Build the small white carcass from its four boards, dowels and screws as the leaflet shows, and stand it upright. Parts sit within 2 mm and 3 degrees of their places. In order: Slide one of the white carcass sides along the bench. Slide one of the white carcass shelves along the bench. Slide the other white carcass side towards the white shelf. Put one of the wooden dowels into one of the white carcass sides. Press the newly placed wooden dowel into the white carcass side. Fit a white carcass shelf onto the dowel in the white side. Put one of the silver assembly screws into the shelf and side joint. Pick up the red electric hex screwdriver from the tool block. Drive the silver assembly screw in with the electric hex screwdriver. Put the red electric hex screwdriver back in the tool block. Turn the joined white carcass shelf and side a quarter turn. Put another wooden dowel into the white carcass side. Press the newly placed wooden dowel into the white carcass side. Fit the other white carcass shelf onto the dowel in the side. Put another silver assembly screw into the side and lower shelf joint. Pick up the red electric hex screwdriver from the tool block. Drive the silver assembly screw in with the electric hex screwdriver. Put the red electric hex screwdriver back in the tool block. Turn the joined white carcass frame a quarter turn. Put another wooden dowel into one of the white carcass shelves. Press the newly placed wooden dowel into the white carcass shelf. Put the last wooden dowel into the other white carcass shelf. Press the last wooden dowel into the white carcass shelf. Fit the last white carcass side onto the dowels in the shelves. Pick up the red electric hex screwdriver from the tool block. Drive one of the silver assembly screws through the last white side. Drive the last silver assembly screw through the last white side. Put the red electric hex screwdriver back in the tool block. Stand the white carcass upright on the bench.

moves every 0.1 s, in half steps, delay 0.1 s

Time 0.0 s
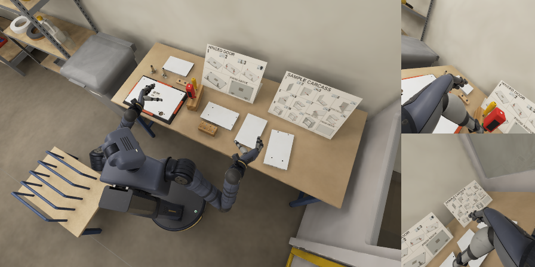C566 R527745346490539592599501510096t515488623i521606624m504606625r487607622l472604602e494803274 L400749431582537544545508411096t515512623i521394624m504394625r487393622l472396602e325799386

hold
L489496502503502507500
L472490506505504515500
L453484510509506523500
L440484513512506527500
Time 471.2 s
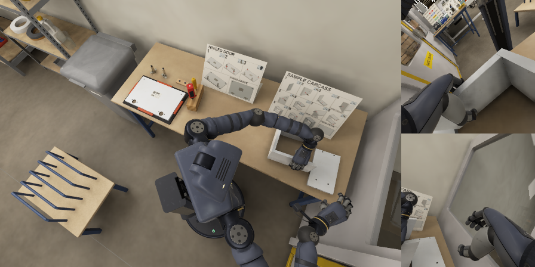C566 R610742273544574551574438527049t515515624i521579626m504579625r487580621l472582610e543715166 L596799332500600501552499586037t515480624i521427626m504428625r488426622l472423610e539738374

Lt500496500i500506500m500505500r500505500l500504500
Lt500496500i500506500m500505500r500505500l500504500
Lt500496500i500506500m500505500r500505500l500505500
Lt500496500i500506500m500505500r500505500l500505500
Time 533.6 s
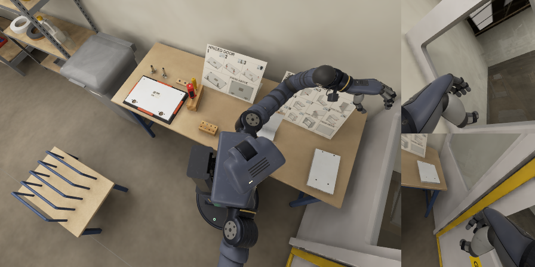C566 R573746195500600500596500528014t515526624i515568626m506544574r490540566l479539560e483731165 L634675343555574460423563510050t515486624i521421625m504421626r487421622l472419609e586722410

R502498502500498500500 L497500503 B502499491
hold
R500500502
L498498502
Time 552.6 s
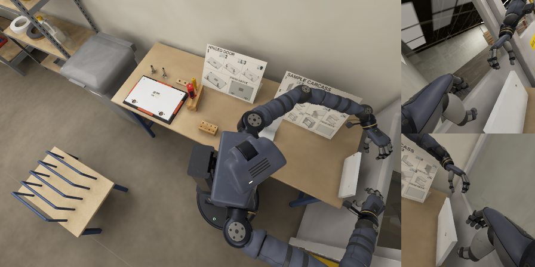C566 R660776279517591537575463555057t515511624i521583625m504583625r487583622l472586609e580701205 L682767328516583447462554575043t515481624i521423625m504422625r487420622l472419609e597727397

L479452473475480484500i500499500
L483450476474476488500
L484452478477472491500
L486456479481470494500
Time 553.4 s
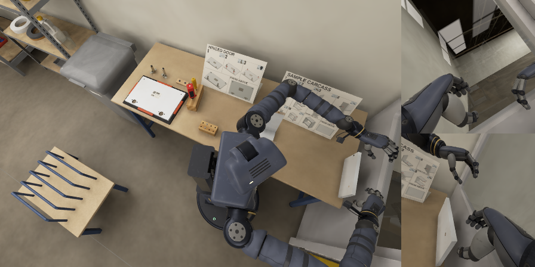C566 R660776279517591538575463555057t515511624i521583625m504583625r487583622l472586609e580701205 L677748318550564441446576537049t515485624i521421625m504422626r487420622l472419609e584732411

L480504479509470514500
L476520478514472519500
L474532478520478523500
L476542480523484524500
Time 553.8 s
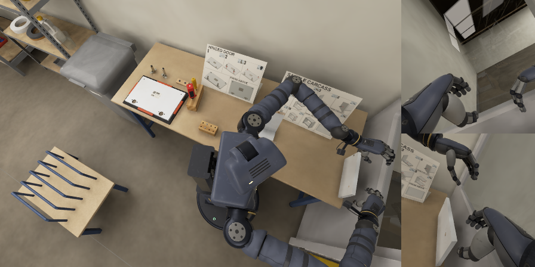C566 R660776279517591538575463555057t515511624i521583625m504583625r487583622l472586609e580701205 L672750314552574458430566529049t515485624i521421625m504422626r487420622l472419609e587724410

L478548481525490524500e529464472
L480550481527494524500
L483550482527498524500
L489550483525502526500
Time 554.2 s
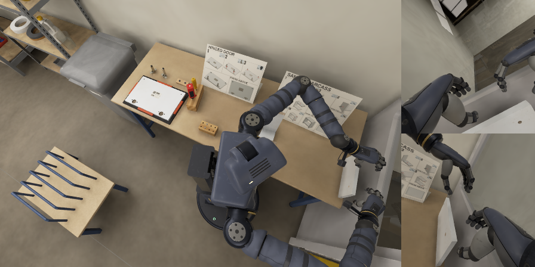C566 R660776279517591537575463555057t515511624i521583625m504583625r487583622l472586609e580701205 L667762310539589477418545534049t515485624i521421625m504421626r487420622l472419609e594717404

L496548489523506527500
L502544492522508529500
L509538496520510529500
L515532499516512528500
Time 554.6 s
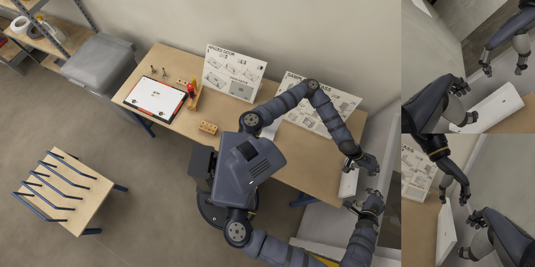C566 R660776279517591537575463555057t515511624i521583625m504583625r487583622l472586609e580701205 L665773309518598492412520544049t515485624i521421625m504421626r487420622l472419609e599712395

L520524504513510525500
L519514506510508521500e516486467
L511506505503506513500e508490481
hold
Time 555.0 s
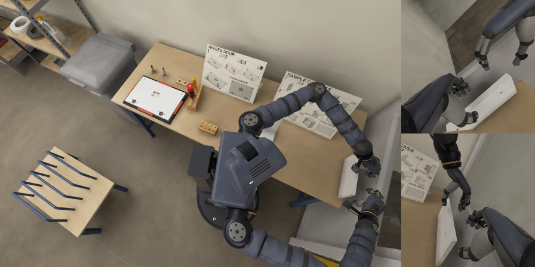C566 R660776279517591537575463555057t515511624i521583625m504583625r487583622l472586609e580701205 L669777310500600500414500551049t515485624i521421625m504421626r487420622l472419609e603708387

L498500500500500500500
hold
L500504500
L500526500
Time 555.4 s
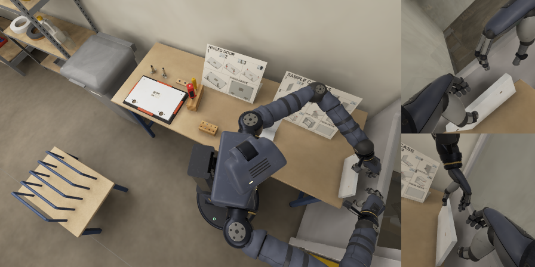C566 R660776279517591538575463555057t515511624i521583625m504583625r487583622l472586609e580701205 L669778310500600500414500552049t515485624i521421625m504421626r487420622l472419609e604708386

L500550500
L500560500
L500558500
L498552500500502500500
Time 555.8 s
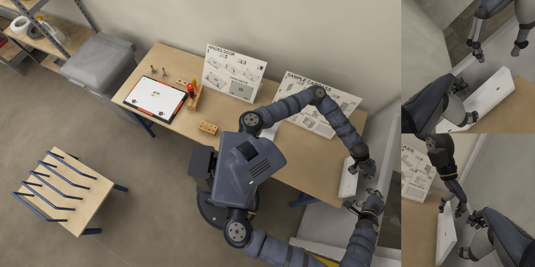C566 R660776279517591538575463555057t515511624i521583625m504583625r487583622l472586609e580701205 L669788310499600500414499552049t515485624i521421625m504421626r487420622l472419609e605713385

L498544502e504518491
L500536502
L500530500
L500516500
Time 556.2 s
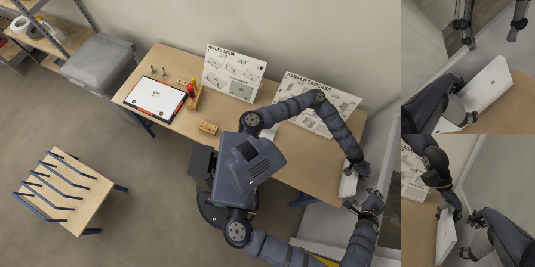C566 R660776279517591538575463555057t515511624i521583625m504583625r487583622l472586609e580701205 L669797310499600500415499553049t515485624i521421625m504421626r487420622l472419609e605717384

hold
L500500500
hold
Lt500496500i500504500m500505500r500504500l500506500
Lt500495500i500505500r500505500
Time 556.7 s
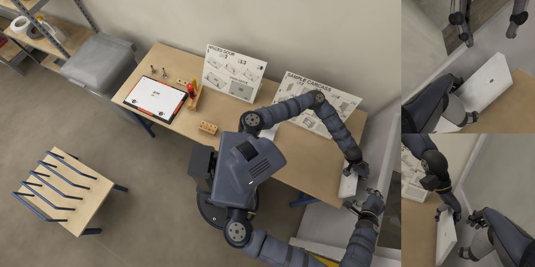C566 R660776279517591538575463555057t515511624i521583625m504583625r487583622l472586609e580701205 L669799310499600500415500552049t515485624i521421625m504422626r487421622l472419609e605719383

Lt500495500i500505500m500506500r500505500l500506500
Lt500496500i500505500m500506500r500505500l500506500
Lt500496500i500505500m500506500r500505500l500506500
Lt500496500i500505500m500506500r500505500l500506500
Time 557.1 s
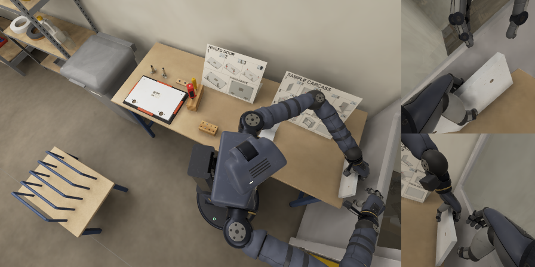C566 R660776279517591538575463555057t515511624i521583625m504583625r487583622l472586609e580701205 L669799310500600500415500552036t515480624i521428625m504430626r487427622l472428609e605719383

Lt500496500i500505500m500506500r500505500l500505500
Lt500495500i500505500m500506500r500505500l500505500
Lt500495500i500505500m500506500r500505500l500505500
Lt500495500i500505500m500506500r500506500l500505500
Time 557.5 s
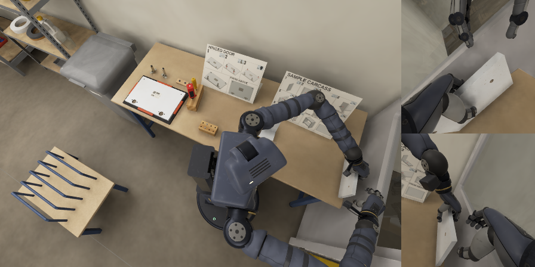C566 R660776279517591538575463555057t515511624i521583625m504583625r487583622l472586609e580701205 L669799310500600500415500553024t515474625i521434625m504437626r487434622l472435609e605719383

Lt500495500i500505500m500506500r500506500l501505500
Lt500495500i500505500m500506500r500506500l501505500
Lt500495500i500505500m500506500r500506500l500505500
Lt499500500i500505500m500501499r500506500l500504500
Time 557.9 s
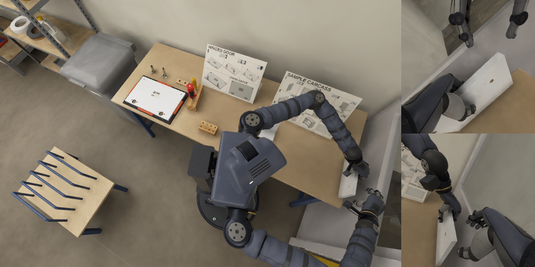C566 R660776279517591538575463555057t515511624i521583625m504583625r487583622l472586609e580701205 L669799310500600500415500553013t515470625i521440626m504443626r487441622l473441609e605719383

Lt500490497i500505498m501505497r500507500l500505500
Lt503470488i499513494m501509495
Lt506455475i499521489m501514493
Lt507451471i498525488m501516492r502509496
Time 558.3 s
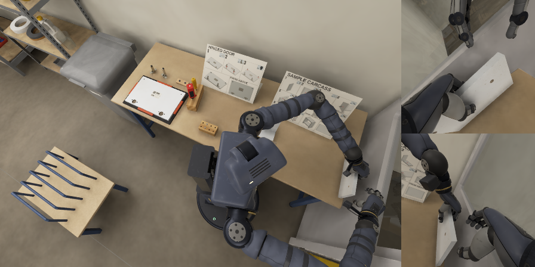C566 R660776279517591538575463555057t515511624i521583625m504583625r487583622l472586609e580701205 L669799310500600500415500553010t516468624i521442625m504444626r487446623l472446609e605719383

Lt507453472i501525488
Lt505455473i502527487
hold
hold
R471500483509502498500 L498488500
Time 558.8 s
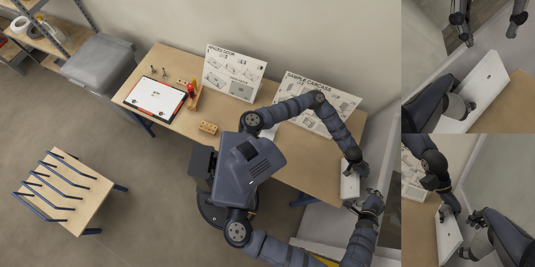C566 R660776279517591538575463555057t515511624i521583625m504583625r487583622l472586609e580701205 L669799310500600500415500553008t519466624i521441626m505444626r488449622l472447609e605719383

R442500465517504496500 L498476500
R422494444521510496500 L499464496
R416486436523518497500 L497454493
R417480433519524496500 L498438500t501455473
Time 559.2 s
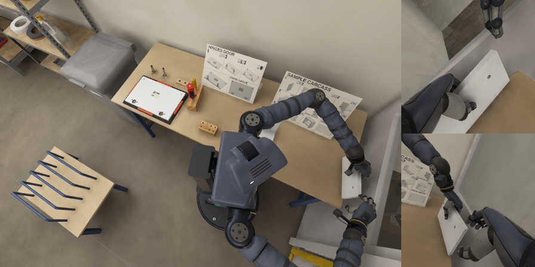C566 R648775271521585547577455546057t515511624i521583625m504583625r487583622l472586609e570712188 L669794310499600500415499553008t519466624i521441626m505445626r488449622l472447609e605717384

R424476428513528495500e379574418 L499424504e498460510
R431476421507532495500e381554437 L502412502e494452509
R436478416503534495500e386536452 L500402500e492454508
R441482413498532491500 L498398500e492458508
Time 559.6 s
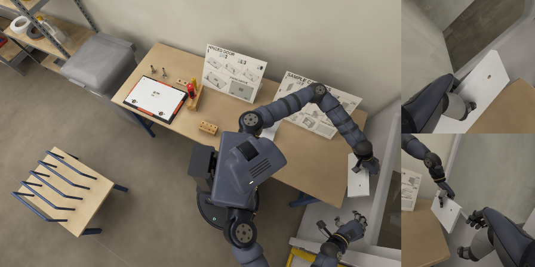C566 R632770254536580548583449523057t515511624i521583625m504583625r487583622l472586609e544728169 L669777310500600500415500552008t519466624i521441626m505445626r488449622l472447609e604709386

R446484412496530489500 L498398500t500456474e490454506
R447484413496530489500 L500398500
R450484411496530489500 L500396500
R452482412496532491500 L498400502
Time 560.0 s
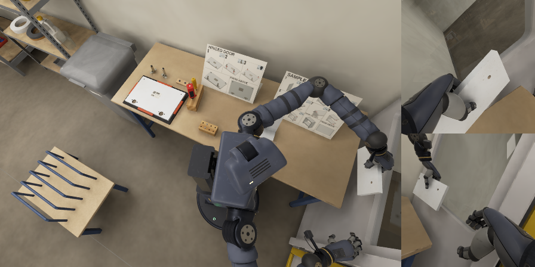C566 R621765233552578535582443505057t515511624i521583625m504583625r487583622l472586609e520730162 L669755310500600500415500552008t519466624i521441626m505445626r488449622l472447609e602700388

R455478416500532492500 L500400500e491460496
R463476428502530492500 L500400500e492458490
R471478445503526497500 L500402500e492460488
R484488470502514498500 L500412500t499456474e495466487
